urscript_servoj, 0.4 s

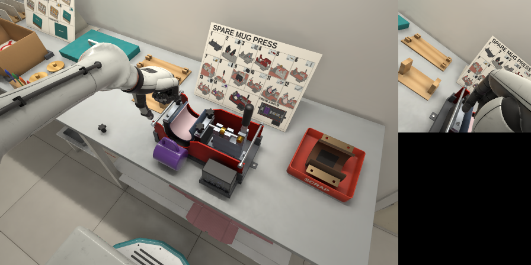R joints -18 -5 117 -29 40 19, 579 145 183, 1 0 -100, 100 0 1, 32, tips 22 29 177, 22 103 178, 9 61 105, -14 57 94, -30 56 84. Torso joints 408. Base. Camera 223 -234 730, 50 31 -81, 51 -86 -2
servoj([-0.3061, -0.0951, 2.0344, -0.5010, 0.6917, 0.3354])
rq_move(196)
set_thumb([0.022, 0.029, 0.177])
set_index([0.022, 0.103, 0.178])
set_middle([0.009, 0.061, 0.105])
set_ring([-0.014, 0.057, 0.094])
set_little([-0.030, 0.056, 0.084])
set_torso([0.408])
set_base([0.000, 0.000, 0.0000])

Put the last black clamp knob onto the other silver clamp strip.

servoj([-0.5434, -0.1335, 2.0870, -0.7138, 0.7865, 0.6510])
rq_move(202)
set_thumb([0.021, 0.033, 0.177])
set_index([0.022, 0.101, 0.177])
set_middle([0.009, 0.061, 0.106])
set_ring([-0.015, 0.057, 0.094])
set_little([-0.030, 0.056, 0.085])
